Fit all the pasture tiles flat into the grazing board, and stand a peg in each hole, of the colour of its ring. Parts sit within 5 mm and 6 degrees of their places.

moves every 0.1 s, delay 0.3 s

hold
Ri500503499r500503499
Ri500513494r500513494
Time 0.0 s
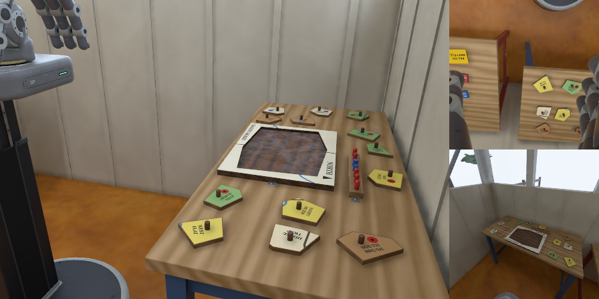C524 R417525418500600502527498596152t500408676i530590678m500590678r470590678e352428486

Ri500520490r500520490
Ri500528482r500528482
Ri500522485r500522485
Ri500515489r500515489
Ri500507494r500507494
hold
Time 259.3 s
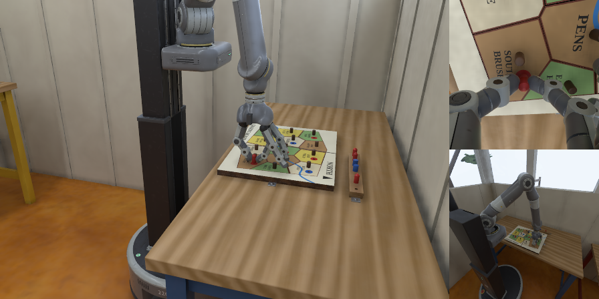C524 R526622516505600496593494464008t500482675i530594676m500514677r470603673e501459544

R500501500
R500501500
R500501500
R500501500
R500501500
R500502500
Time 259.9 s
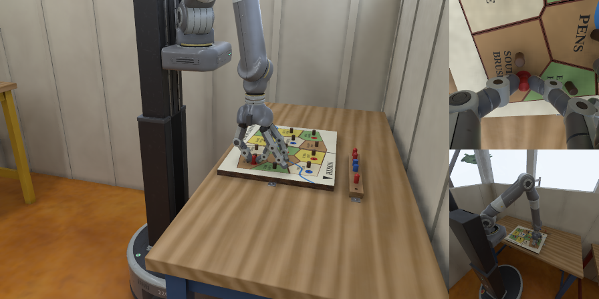C524 R526623516505600496593494464008t500482675i530594676m500514677r470603673e502459544

hold
R500500500
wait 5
Rt500507498m500487495r500504497
Rt500503499m500495498r500502499
Rt500499500m500501500r500501500
Rt500498500m500502500
Rt500497500m500502500
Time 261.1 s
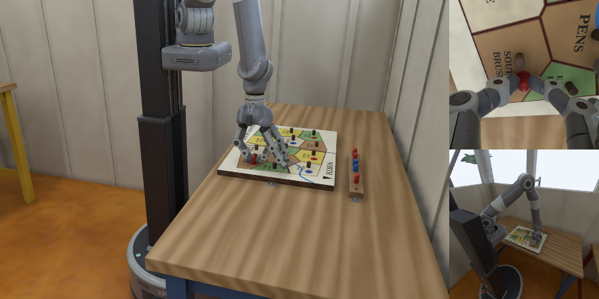C524 R526623516505600496593494464008t500482675i530594676m500514677r470602674e502459544

Rr500499500
Rt500497500i500504498m500504500r500502499
R500499500t500493500i500516492m500506500r500512492
R500498500t500493501i500520489m500505500r500515490
R500497500t500492501i500516490m500507501r500509494
R500497500t500496501i500514490r500505496
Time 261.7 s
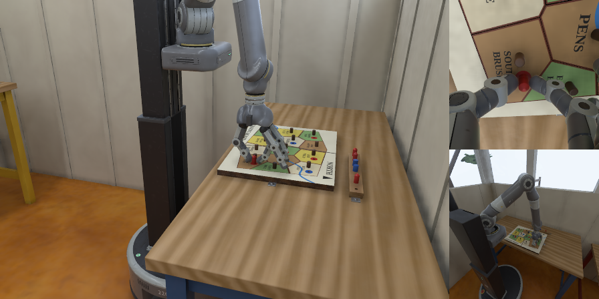C524 R526623516505600496593494464014t500480675i530595676m500517678r470603673e502459544

Ri500510492m500504500r500506495
Ri500508494m500502500r500508493
Ri500505496r500508493
hold
R499498500
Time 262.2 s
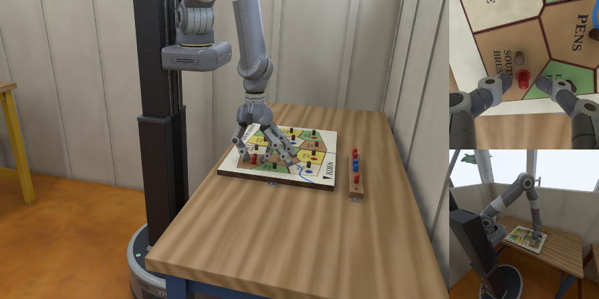C524 R526622516505600496593494464030t500472676i530619661m500526678r470616664e501459544

R500489501
R502479501r500501499
R514476495
R528477488
R539485483501499501500
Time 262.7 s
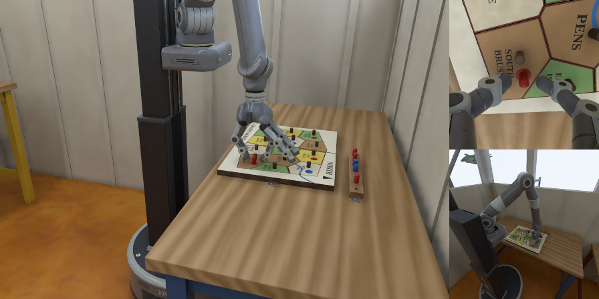C524 R526620516505600496593494464031t500471676i530624657m500526678r470624657e500457545

R543493481501498501500t500498500m500502500
R544498481501497500500
R543499480501497500500t500497500m500503500
R544499479t500497500m500503500
R546499479500498500500t500497500m500503500
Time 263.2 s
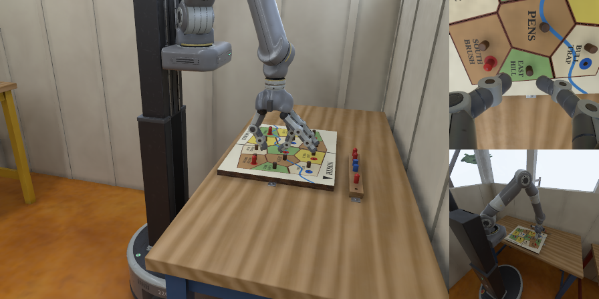C524 R542610509504600497594495466032t500471676i530624657m500527678r470625657e503455549

R546500480500497500500t500497500m500503500
R546501481500497500500t500497500
R546501480500497500500t500497500m500503500
R545500480500498500500t500497500
R544503480500498500500m500502500
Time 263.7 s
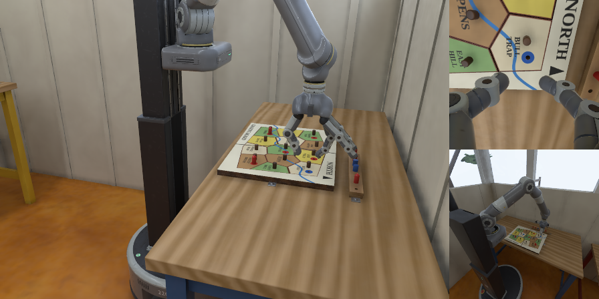C524 R567610498503600499595497470040t500467676i530624657m500531678r470625657e515467544

R542507481
R532508485499498499500m500501500
R521507490
R510504495
R502501498500500500500
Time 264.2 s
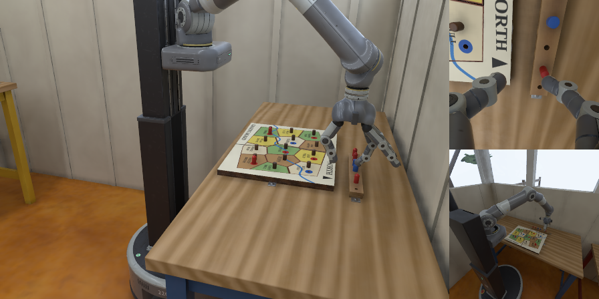C524 R592612487502600501597499474046t500464676i530624657m500534678r470625657e528486541

hold
hold
R500503500
R501507500t500501500m500499500
R501510500t500504499i500499501m500494499r500498502
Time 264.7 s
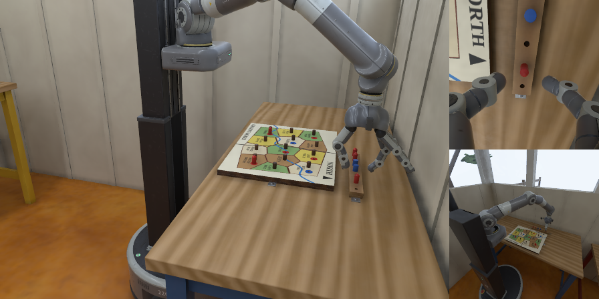C524 R598614485502600500597498476047t500464676i530624657m500534678r470625657e532493540

R501510500t500504500i500501500m500496500r500500501
R500509500t500502500m500499500
R500508500t500504499i500499501m500495499r500499501
R500508500t500503500i500499500m500497500r500499500
R501507500t500502500
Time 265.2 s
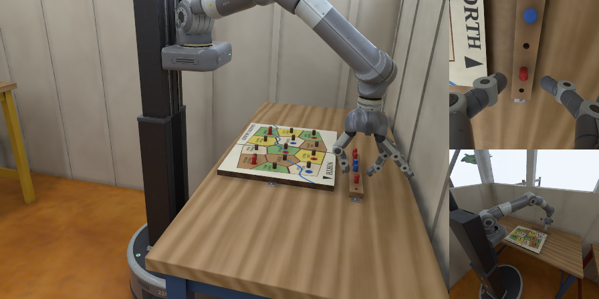C524 R598617485502600500597498476041t500466676i530624657m500531678r470624657e532496540

R500506500t500505499i500499500m500493498r500499500
R500505500t500501500i500504496m500499500r500504496
R499504500t500505499i500504496m500493498r500504496
R500502500t500502500i500507494m500501501r500507494
R500501500t500503500i500506495m500496500r500506495
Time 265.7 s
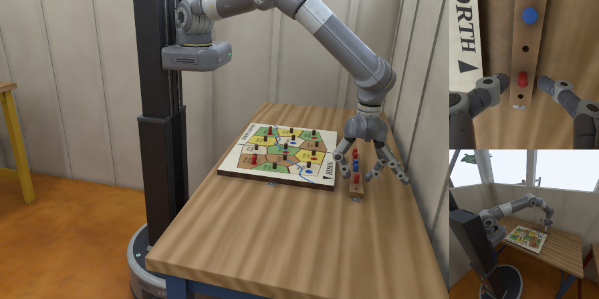C524 R598622484502600500597498476034t500470676i530619662m500527678r470619662e533499540

Rt500501501i500506495m500502502r500506495
Rt500503500i500502498m500496499r500502498
Rt500500501i500501498m500502501r500502498
Rt500503500m500497500
Rt500504500m500497501
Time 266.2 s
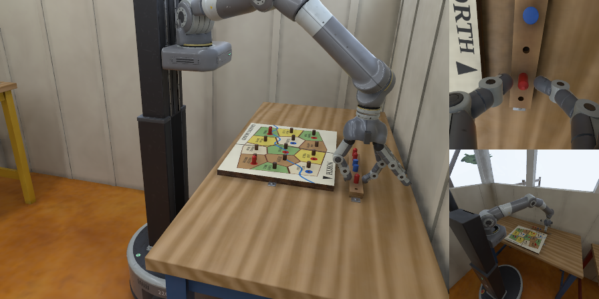C524 R598623484502600500597498476026t500473675i530623658m500523677r470623659e533500539

Rt500505500m500496500
Rt500505500m500495500
Rt500504500m500495500
Rt500505500m500495500
Rt500505500m500495500
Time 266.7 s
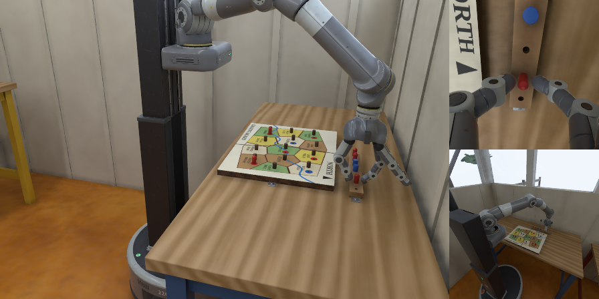C524 R598623484502600500597498476019t500477676i530619662m500520678r470622659e533500539

Rt500501500m500499500
Rt500503498i500504496m500493497r500501499
Rt500507497i500501500m500486494r500497502
Rt500510496i500496503m500482492r500493506
Rt500510496i500494505r500492506
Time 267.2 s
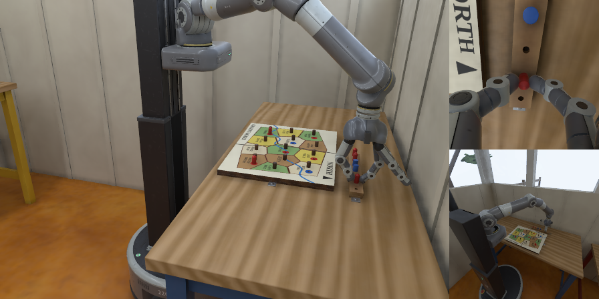C524 R598623484502600500597498476011t500482676i530619662m500516679r470622659e533500539

Rt500511496i500492506r500494505
Ri500492506r500495504
Ri500493504r500494504
Ri500495503r500496503
R500498500
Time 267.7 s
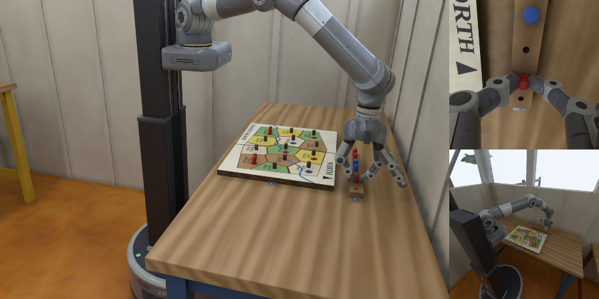C524 R598623484502600500597498476008t500482675i530614666m500514678r470613667e533500539

R500497500i500494503
R500495500
R499494500
R499491500i500495503
R500489500i500495502
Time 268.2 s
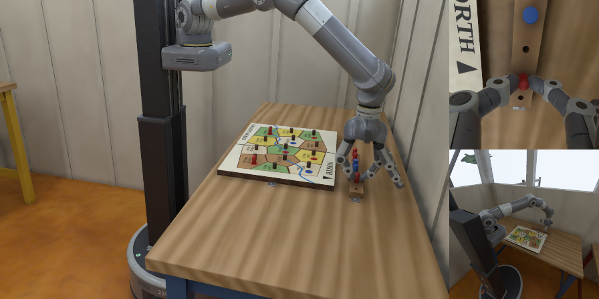C524 R598622484502600500597498476008t500482675i530605671m500514678r470607671e533500539

R501483500
R499478503
R491476513i500498501
R482478524e483459506
R476485530500500499500e481458508
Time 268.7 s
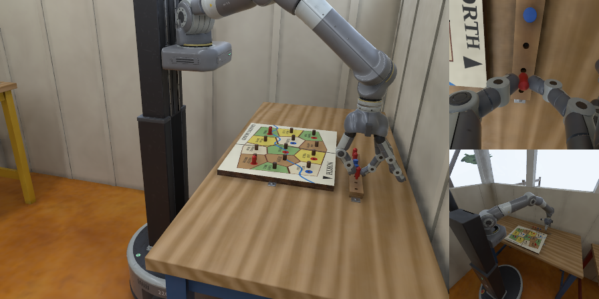C524 R598616484502600500597498476008t500482675i530597676m500514678r470607671e532495540

R473493533e483463511
R473499535e486469511
R474500534
R474500533500500500500
R473500533
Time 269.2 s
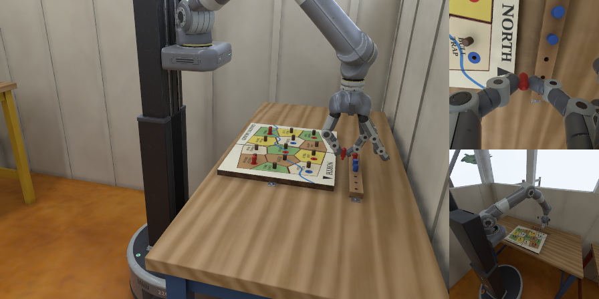C524 R588607497503600499597497476008t500482675i530595676m500514678r470607671e524475545

R473500534501500500500
R474501535501500500500
R473502534
R473502534
R474505534500500500500
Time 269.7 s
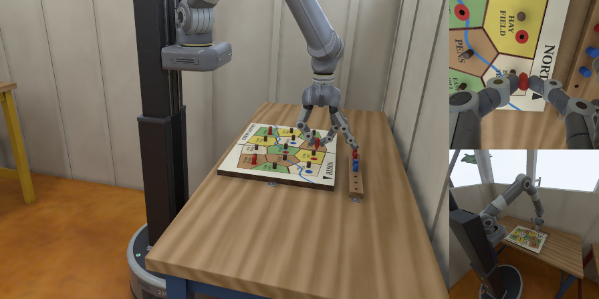C524 R573607516504600499597496476008t500482675i530595676m500514678r470607671e518460552

R475508532
R481508524
R489506515501500500500
R495503506
hold
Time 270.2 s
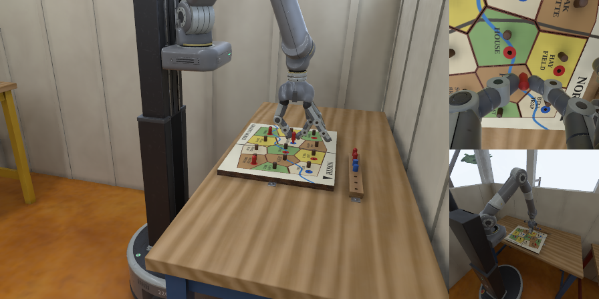C524 R559610535505600499597495476008t500482675i530595676m500514678r470607671e515452560

hold
hold
R500503501499500500500
R500506501498500500500
R500508501
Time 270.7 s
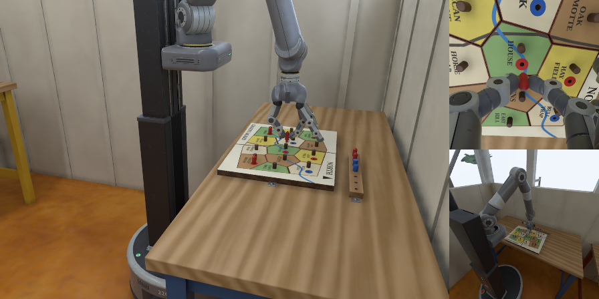C524 R555611539505600499597495476008t500482675i530595676m500514678r470607671e515451560

R500510501
R499511499
R499510500
R500508501
R500507501
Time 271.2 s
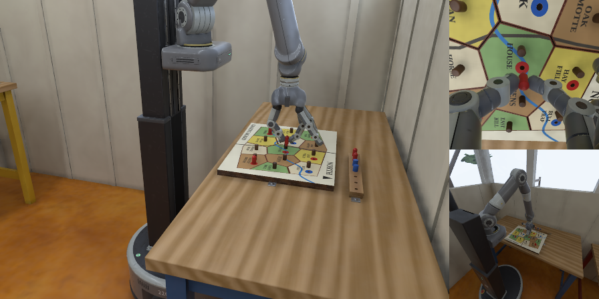C524 R555615539505600498597495476008t500482675i530595676m500514678r470607671e518453560

R500504500
R500502500
R499501500
hold
hold
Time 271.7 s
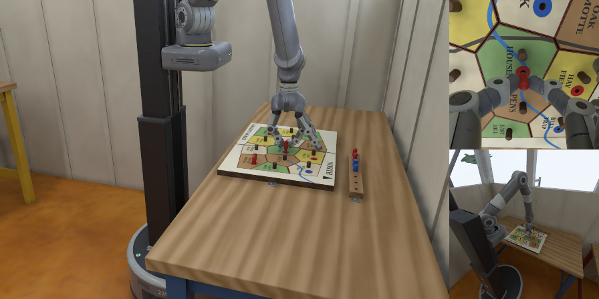C524 R555619539505600498597495476008t500482675i530595676m500514678r470607671e521456559

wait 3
R501501499
R501502500
R500502500
hold
R500501500
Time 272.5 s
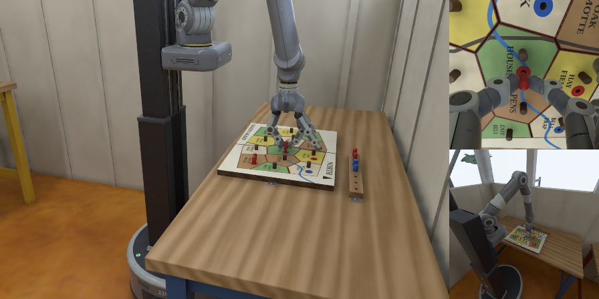C524 R555620539505600498597495476008t500482675i530595676m500514678r470607671e521457559

hold
R500502500
R500502500
R500502500
R500502500
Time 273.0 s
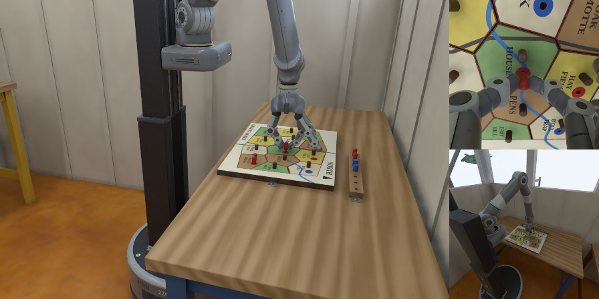C524 R555620539505600498597495476008t500482675i530595676m500514678r470607671e522457559

hold
R500501500
R500502500
hold
R499502500
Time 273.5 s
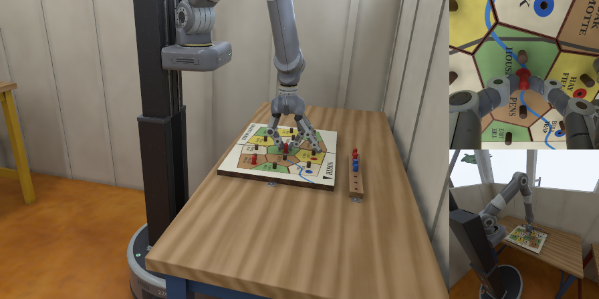C524 R555622539505600498597495476008t500482675i530595676m500514678r470607671e522458558

R499502500
hold
R500501500
hold
R501501500
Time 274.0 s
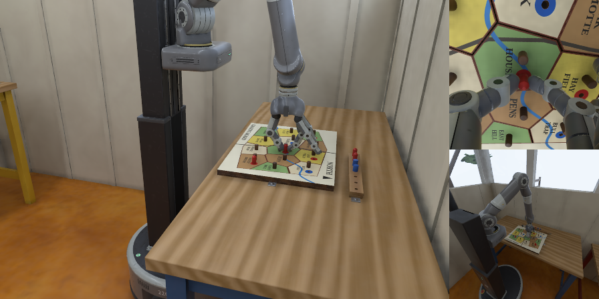C524 R555623539505600498597495476008t500482675i530595676m500514678r470607671e523459558

R501502500
hold
R500502501
R500503501
R500500500
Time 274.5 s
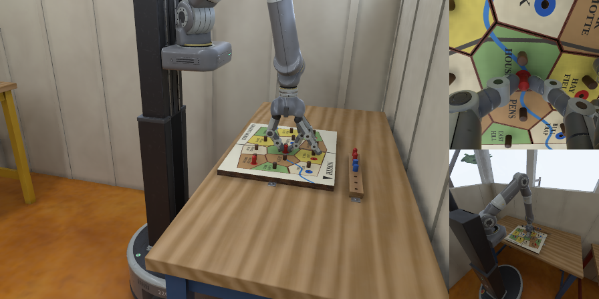C524 R555623539505600498597495476008t500482675i530595676m500514677r470607671e523459558

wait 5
Rt500509497m500487495
Rt500503499m500495498
Rt500499500m500501500
Rt500498500m500502500
Rt500497500m500503500
Rt500497500
hold
R500500501t500498500
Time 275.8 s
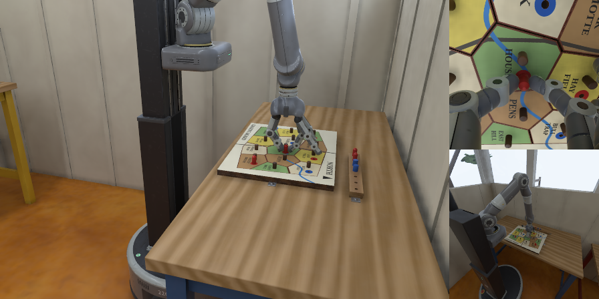C524 R555623539505600498597495476011t500481675i530595676m500516678r470607671e523459558

Rt500496500i500502499m500503500r500501499
R500499500t500494500i500516492m500505500r500508494
R500498500t500494500i500519489m500504500r500511492
R500497500t500494500i500517489m500506500r500511492
R500497500t500497500i500512491m500505500r500514489
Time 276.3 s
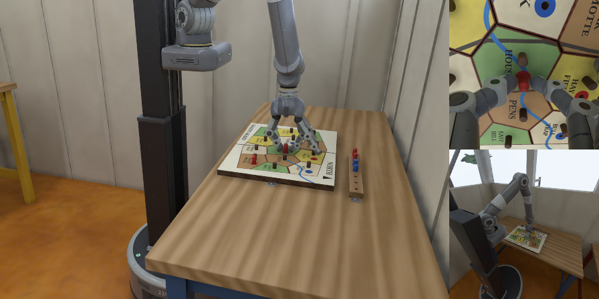C524 R555623539505600498597495476016t500478675i530595676m500518678r470607671e523459558

Ri500512491
Ri500509493r500507494
Ri500506495
hold
R500499500i500503497r500501499
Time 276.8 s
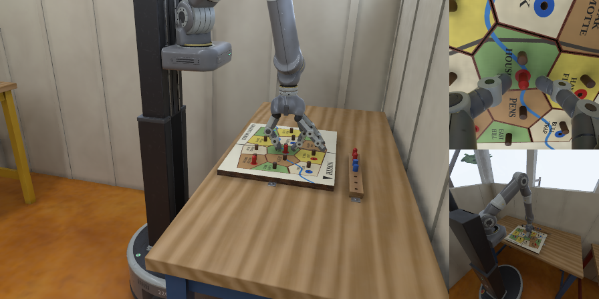C524 R555622539505600498597495476031t500472675i530619662m500526678r470621660e523458558

R500491500
R501481499
R509476494
R520476489t500499500m500501500r500502498
R530483485501501501500
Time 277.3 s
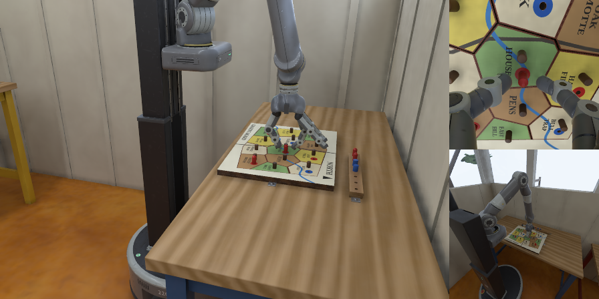C524 R555619539505600498597495476031t500472675i530622659m500526678r470623658e522457559

R535492482501502501500t500497500i500504496m500503500
R538498481501502501500
R538500480t500496500m500504500
R538500480500501500500
R538500480500502500500t500496500m500503500
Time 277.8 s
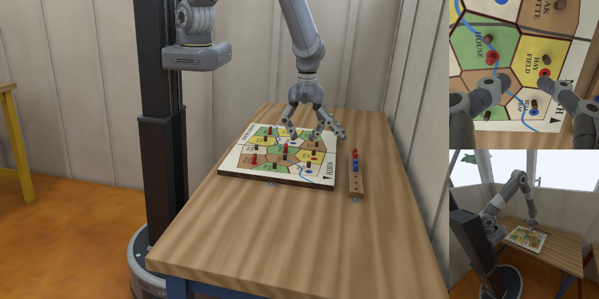C524 R569610532504600499596496474034t500470675i530622659m500528678r470623659e520455560

R538500481500502500500m500503500
R539500481500502500500t500496500m500503500
R538503480
R536507481500501500500
R527509485
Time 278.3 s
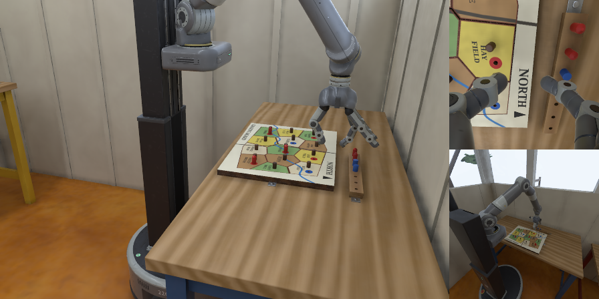C524 R591610521502600500596498471044t500465676i530622659m500533678r470623659e529466556

R518507491
R509503496
hold
hold
hold
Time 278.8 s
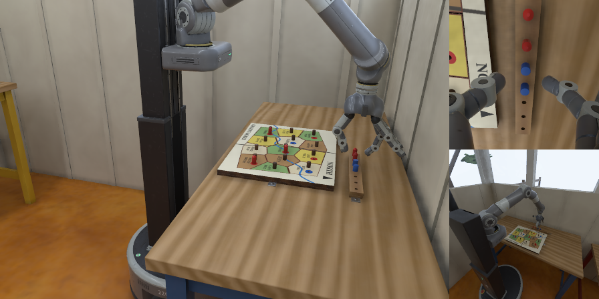C524 R606614513502600500595498469047t500463676i530622659m500534678r470623659e538481553

R500503500
R500507500t500503500i500503498m500497500r500502498
R500510500t500502500i500502498m500495499
R500510500t500503500i500502498m500497500
R500509501t500504500m500496500
